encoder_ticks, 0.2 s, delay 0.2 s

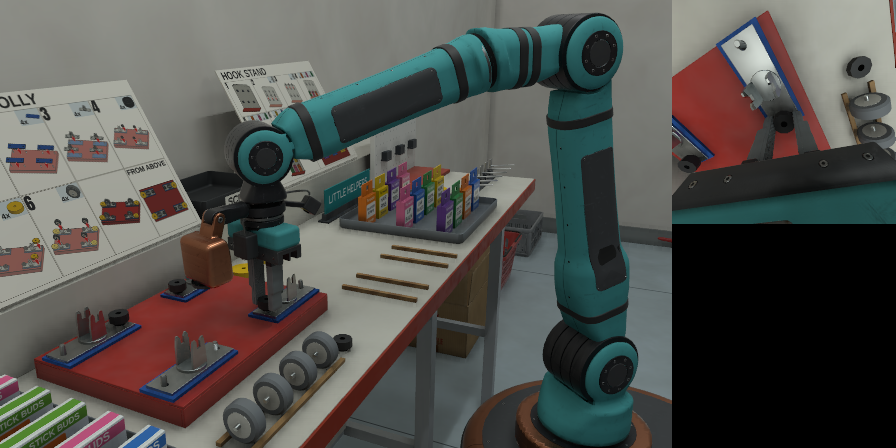R joints -46 6 102 0 73 -28, 508 464 60, 0 0 -100, -96 28 0, 26. Base. Camera 38 1196 447, 41 -86 -30, -90 -43 -2
1524,2114,3204,2049,2873,1735,26,0,0,2048

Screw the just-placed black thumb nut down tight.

1524,2114,3204,2047,2874,2396,17,0,0,2048
